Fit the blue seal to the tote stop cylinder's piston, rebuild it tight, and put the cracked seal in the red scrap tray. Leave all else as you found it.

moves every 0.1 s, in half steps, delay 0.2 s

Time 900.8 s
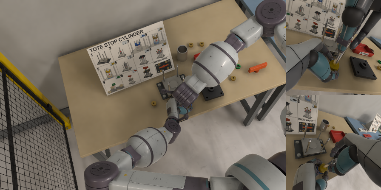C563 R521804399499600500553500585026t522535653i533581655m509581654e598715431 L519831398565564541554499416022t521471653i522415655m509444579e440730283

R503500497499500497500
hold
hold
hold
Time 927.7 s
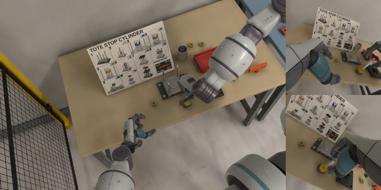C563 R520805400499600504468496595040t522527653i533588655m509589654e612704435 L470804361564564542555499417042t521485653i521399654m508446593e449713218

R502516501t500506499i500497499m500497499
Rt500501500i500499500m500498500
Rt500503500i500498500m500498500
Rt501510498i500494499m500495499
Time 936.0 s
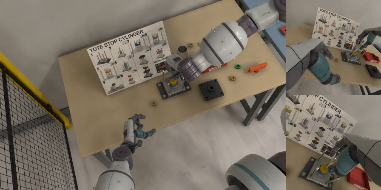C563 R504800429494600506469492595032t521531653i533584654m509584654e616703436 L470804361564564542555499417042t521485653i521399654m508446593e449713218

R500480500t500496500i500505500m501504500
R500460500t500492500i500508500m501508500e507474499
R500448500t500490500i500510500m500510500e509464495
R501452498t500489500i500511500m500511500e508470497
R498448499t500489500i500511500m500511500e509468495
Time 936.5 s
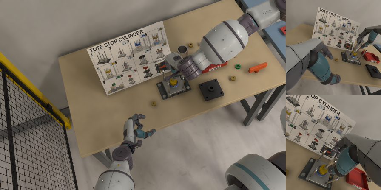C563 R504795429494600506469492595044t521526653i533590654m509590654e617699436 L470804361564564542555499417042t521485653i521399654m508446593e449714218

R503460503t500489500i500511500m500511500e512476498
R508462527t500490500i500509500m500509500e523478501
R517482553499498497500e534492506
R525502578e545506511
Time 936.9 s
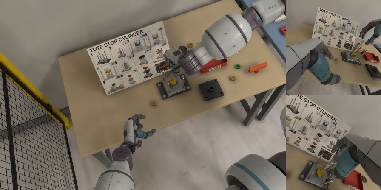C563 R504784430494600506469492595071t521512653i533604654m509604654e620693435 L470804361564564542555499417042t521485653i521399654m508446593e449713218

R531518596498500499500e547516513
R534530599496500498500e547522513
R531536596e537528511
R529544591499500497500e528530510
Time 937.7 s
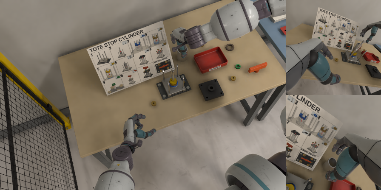C563 R516797468498600503468497595079t521508653i533608654m509608654e635703440 L470804361564564542555499417042t521485653i521399654m508446593e449714218

R509570534500500500500
R503546514
hold
hold
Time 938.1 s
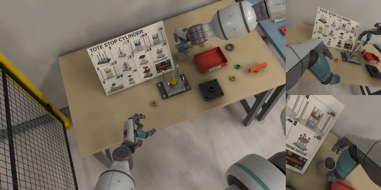C563 R519811477499600501468499595079t521508653i533608654m509608654e634711441 L470804361564564542555499417042t521485653i521399654m508446593e449714218

R501498498
hold
hold
R500502500
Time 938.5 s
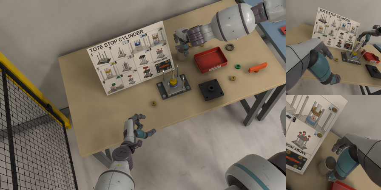C563 R519811477499600502467498595079t521508653i533608654m509608654e634711441 L470804361564564542555499417042t521485653i521399654m508446593e449714218

R502502501
hold
R500500500
hold
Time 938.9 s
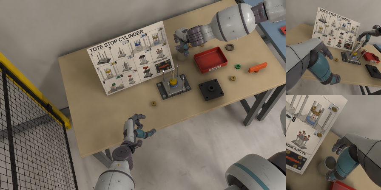C563 R519812477499600502468498595079t521508653i533608654m509608654e635711441 L470804361564564542555499417042t521485653i521399654m508446593e449714218

hold
R500514500
R500526500e489508500
R502530501
R502522501
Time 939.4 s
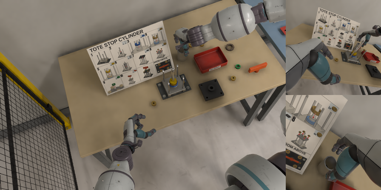C563 R519813477499600502468498595079t521508653i533608654m509608654e634713441 L470804361564564542555499417042t521485653i521399654m508446593e449714218

R500514500
R500504500
hold
hold
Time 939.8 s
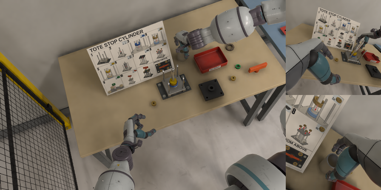C563 R519818477499600502467498595079t521508653i533608654m509608654e633714441 L470804361564564542555499417042t521485653i521399654m508446593e449713218

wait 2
Rt500504500i500495500m500496500
R500502500t500508500i500492500m500493500
Rt500511500i500489500m500490500
Rt500511500i500489500m500490500
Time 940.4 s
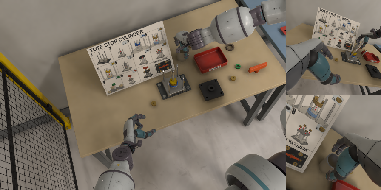C563 R519818477499600502468498595072t521511653i533603654m509604655e633714441 L470804361564564542555499417042t521485653i521399654m508446593e449714218

Rt500510500i500489500m500489500
Rt500509500i500496500m500495500
Rt500497500i500501500m500499500
Rt501506499i500497500m500497499
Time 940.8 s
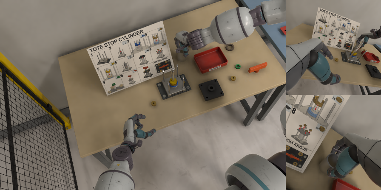C563 R519818477499600502468498595054t521519654i534594654m509594655e633714441 L470804361564564542555499417042t521485653i521399654m508446593e449714218

Rt501514498i499492499m500493498
R500498500t502521496i499489498m499490497
R500492500
R500486500t502522496i499488498m500489497
R500482500
R500480500t501521496
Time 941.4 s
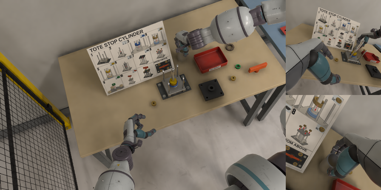C563 R519816477499600502467498595050t522522653i534593654m509592654e634714441 L470804361564564542555499417042t521485653i521399654m508446593e449714218

R501472498
R500462496e501474498
R496448490e503466497
R493432482e502460496
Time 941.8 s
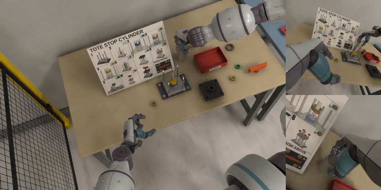C563 R519811477499600502468498595050t521522653i534592654m509592654e635710441 L470804361564564542555499417042t521485653i521399654m508446593e449714218

R490418467e502454494
R486406457e501444492
R481406446499500497500
R481416438
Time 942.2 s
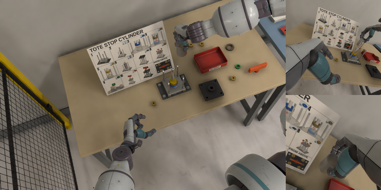C563 R517794470498600502468497595050t521522653i534592654m509592654e636700440 L470804362564564542555499417042t521485653i521399654m508446593e449713218

R478420430e486452487
R475424426500500500500e480450485
R472428423e474454485
R470432418e468456482
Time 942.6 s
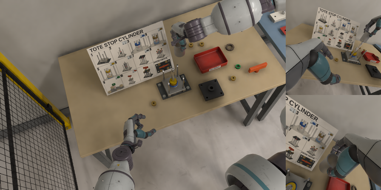C563 R513777456499600502468498595050t521522653i534592654m509592654e633690437 L470804361564564542555499417042t521485653i521399654m508446593e449714218

R470440413e460460481
R471456409e456468481
R472484418e454482485
R478520434e456500490
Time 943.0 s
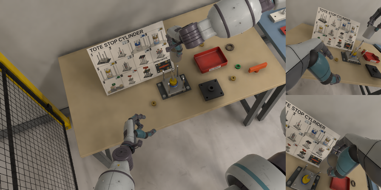C563 R506763435499600502468497595050t521522653i534592654m509592654e626682434 L470804361564564542555499417042t521485653i521399654m508446593e449713218

R487554464e470520500
R494570489e478534506
R500578500e481544509
R501580498e483544508
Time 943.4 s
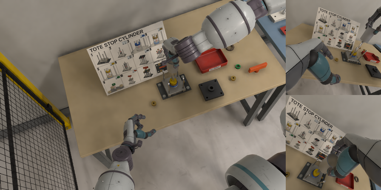C563 R504775429499600502468498595050t521522653i534592654m509592654e619685433 L470804361564564542555499417042t521485653i521399654m508446593e449714218

R501578498e483542508
R503574499e486542507
R500544500e492526503
R502516501
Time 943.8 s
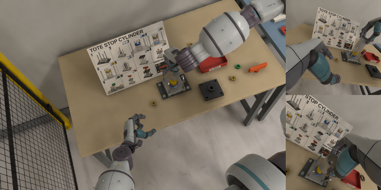C563 R504790428499600502468498595050t521522653i534592654m509592654e616694435 L470804361564564542555499417042t521485653i521399654m508446593e449713218

R502498501
hold
hold
hold
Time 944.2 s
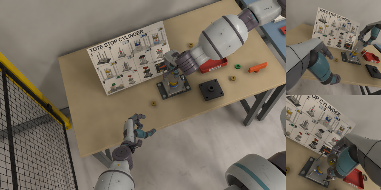C563 R504792428499600502468498595050t521522653i534592654m509592654e615695435 L470804361564564542555499417042t521485653i521399654m508446593e449713218

hold
R500498500
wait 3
R497520507492500499500
R495538513484500497500
R496542516482502497500
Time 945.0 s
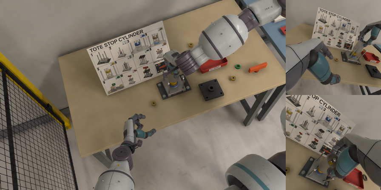C563 R504792428499600501468498595050t521522653i534592654m509592654e616697435 L470804361564564542555499417042t521485653i521399654m508446593e449713218

R496530514486502498500e498522504
R497524507e497512501
R499520502
R499512502
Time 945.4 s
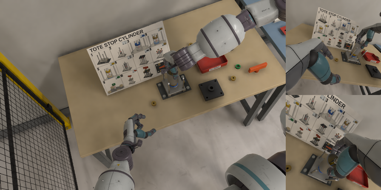C563 R503801431502599490469510594050t521522653i534592654m509592654e616702436 L470804362564564542555499417042t521485653i521399654m508446593e449714218

R498510504
R498508504
R499508502
R503506499
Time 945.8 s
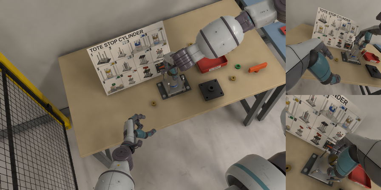C563 R503804431502599490469510594050t521522653i534592654m509592654e615704436 L470804361564564542555499417042t521485653i521399654m508446593e449714218

hold
R502500494502500501500
R501498492504500500500
R503500488508498501500
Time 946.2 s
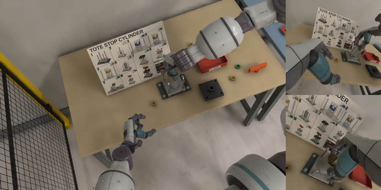C563 R503805431501599490469510594050t521522653i534592654m509592654e615705436 L470804361564564542555499417042t521485653i521399654m508446593e449713218

R504502486511498505500
R505506487513500505500
R505510487514500504500e484498496
R506514485516500504500e483500495
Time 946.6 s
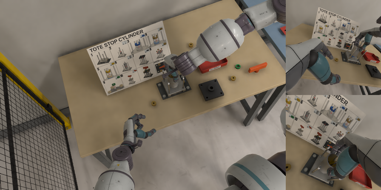C563 R504805429499600496468503595050t521522653i534592654m509592654e614704436 L470804361564564542555499417042t521485653i521399654m508446593e449714218

R506516485516500504500e484504496
R504512491510500502500
R502514496
R500508500500500500500
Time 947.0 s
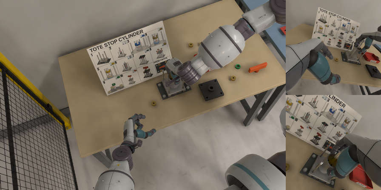C563 R505808427496600507468492594050t521522653i534592654m509592654e611705435 L470804361564564542555499417042t521485653i521399654m508446593e449713218

R499502502
R500500504
R499500506
R497500507496500498500
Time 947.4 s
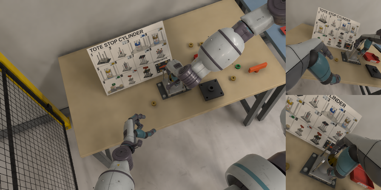C563 R505810427496600508468491594050t521521653i534592654m509592654e611706435 L470804361564564542555499417042t521485653i521399654m508446593e449714218

R495502511493500497500
R497504512490500498500
R498504510492500499500
R500504504
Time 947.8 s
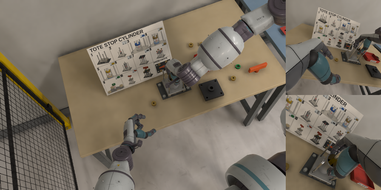C563 R504810428497600504468495595050t521521653i534592654m509592654e612707436 L470804361564564542555499417042t521485653i521399654m508446593e449714218

R500504500t502522496m499491498
R501504498
hold
hold
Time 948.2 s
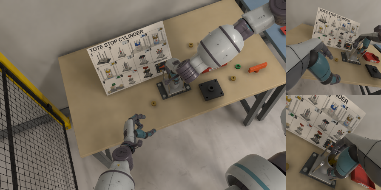C563 R504810429498600501468498595050t521521653i534592654m509591654e613707436 L470804361564564542555499417042t521485653i521399654m508446593e449714218

hold
Rt501511499i499494499m500495499
R500502500t499500500i500499500m500499500
Rt500499500i500501500m500501500
hold
Rt500500499i500501500m500501500
R501498498t500499500i500501500m500501500
R499480497t500496500i500505500m500506500e499482497
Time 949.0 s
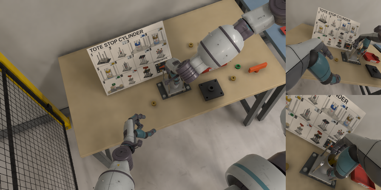C563 R504811429498600502468498595054t521519653i534593654m509593654e613707436 L470804361564564542555499417042t521485653i521399654m508446593e449714218

R498460499t500493500i500510500m500510500e502470496
R498448499t500491500i500511500m500512500e508466497
R500448500t500492500i500510500m500510500e510470498
R500448500e508472497
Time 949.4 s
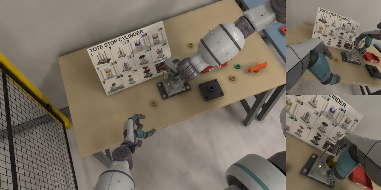C563 R504802429497600502468498595073t521511653i534604655m509605654e614702436 L470804361564564542555499417042t521485653i521399654m508446593e449714218

R503452499m500502500e510472498
R500450500e509470495
R500448500e509470495
R505452498e512472497
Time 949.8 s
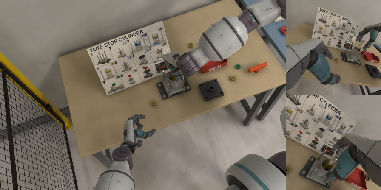C563 R504793429497600502468498595080t521507653i534608655m509608654e616696435 L470804361564564542555499417042t521485653i521399654m508446593e449714218

R517460496e520474498
R547482492498502499500
R577504487501502498500
R596526484e568502514
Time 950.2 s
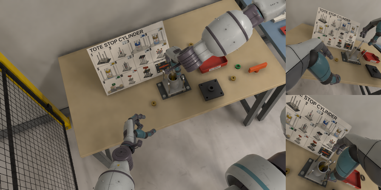C563 R511785427498600502469498595080t521507653i534608655m509608654e622690435 L470804361564564542555499417042t521485653i521399654m508446593e449714218

R599538481e569506512
R596548480501502498500e564518514
R593554481e560526512
R588560483e556530511
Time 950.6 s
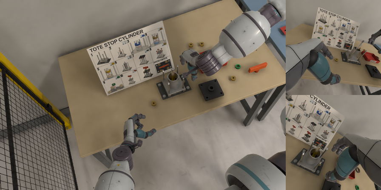C563 R529792424498600503469497595080t521507653i534608655m509608654e636693438 L471804361564564542555499417042t521485653i521399654m508446593e449714218

R585570484499502497500e550538510
R577578483e537546509
R565584484501502498500e528550510
R546584489e520568509
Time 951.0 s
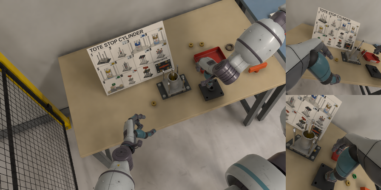C563 R548807420499600503470497595080t521507653i534608655m509608654e647701441 L470804361564564542555499417042t521485653i521399654m508446593e449714218

R527578494e518582508
R512552498e516564504
R504520500e506528501
hold
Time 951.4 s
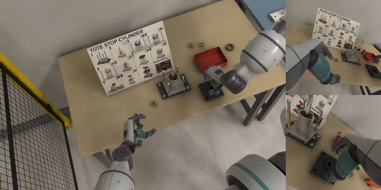C563 R555822419499600503470497595080t521507653i534608655m509608654e651715442 L470804361564564542555499417042t521485653i521399654m508446593e449714218

hold
hold
hold
R499514502500502500500t500505500i500496500m500497500
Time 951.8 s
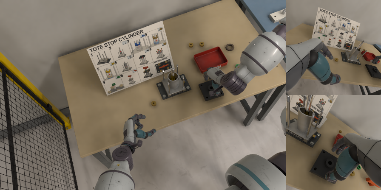C563 R555822419499600503470496595080t521507653i534608655m509608654e651716442 L470804361564564542555499417042t521485653i521399654m508446593e449714218

R499528502500504500500t500509500i500493500m500493500
R499532502t500511500i500490500m500490500
R500524500t500510500i500489500m500489500
R500512500t501505500i499497500m500498500e496504500
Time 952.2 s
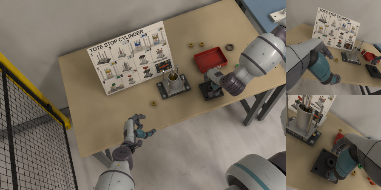C563 R554827419499600503472497596062t521517653i534600655m509600655e650719442 L470804361564564542555499417042t521485653i521399654m508446593e449714218

Rt500498500i500499500m500499500e496498500
Rt500500501i500498500m500498500
Rt500502500i500498500m500498500
Rt501513498i499493499m500494498
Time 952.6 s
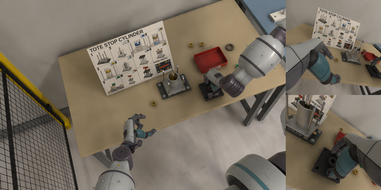C563 R554828419499600503472497596057t521519653i534596655m509597655e650720442 L470804361564564542555499417042t521485653i521399654m508446593e449714218

Rt501517497i499492499m500492498
R500502500t501521497i499489499m500489498
R500502500t501519496i499490498m500490498
Rt501518496i500490498m500490498
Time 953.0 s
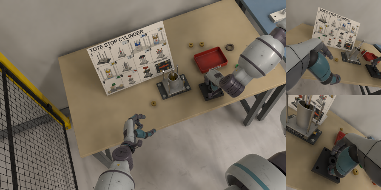C563 R555828419499600503472497596033t522534651i533587654m509588653e650720442 L470804361564564542555499417042t521485653i521399654m508446593e449714218

R499500502t501516496i500489498m500491499
Ri499488498
Rt502518495i499488498m499491498
Rt502520494i499488497m499490497
Ri499488497
Rt502521494
hold
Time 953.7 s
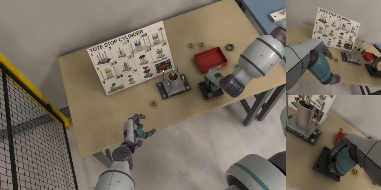C563 R554828419499600503472497596025t522537652i534583654m508583653e650720442 L470804361564564542555499417042t521485653i521399654m508446593e449714218

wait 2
R500496500
R500488500
R500480500
R499474502
R497466501e504474500
R496454500e505470498
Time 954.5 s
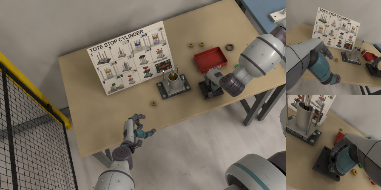C563 R555825420499600503472497596025t522537652i534583654m508583653e651718442 L470804361564564542555499417042t521485653i521399654m508446593e449714218

R487436501e505462498
R477422503e497450497
R463410506500498500500e487442495
R450402511e483438493
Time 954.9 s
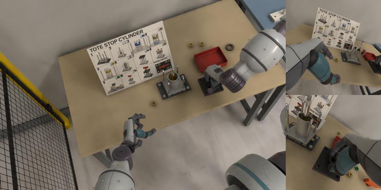C563 R551811420499600503472496596025t522537652i534583654m508583653e651710442 L470804361564564542555499417042t521485653i521399654m508446593e449714218

R438404513500498500500e473442493
R431410514e460444492
R425418512500498500500e452452490
R418418515e448458489
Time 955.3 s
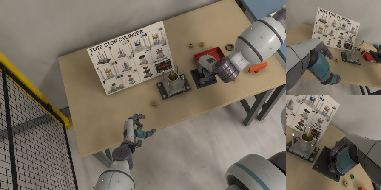C563 R537792423499600503471497596025t522537652i534583654m508583653e645698440 L470804361564564542555499417042t521485653i521399654m508446593e449714218

R412426517e441462486
R410436518500498500500e436470486
R405446518e435476485
R407460519501498503500e433484484
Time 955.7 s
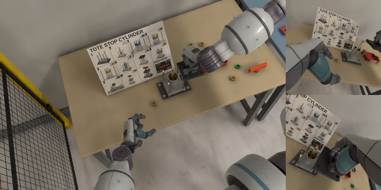C563 R521779426500600503470497595025t522537652i534583654m508583653e633690437 L470804361564564542555499417042t521485653i521399654m508446593e449714218

R427494514501498503500t503521494i498487497m500490497
R452518510
R480522507
R497508503
